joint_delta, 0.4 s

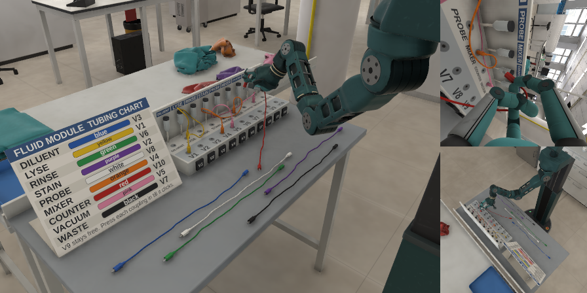R joints 30 38 91 25 -109 7, 660 -231 1084, 89 -14 -44, 34 -47 81, 15, tips 0 30 107, 8 5 149, -7 4 149. Torso joints 716. Base. Camera -168 782 1625, 59 -60 -54, -72 -69 0

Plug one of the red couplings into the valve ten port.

R592548394430543259485t500499500i493497496m510495494 B500500500
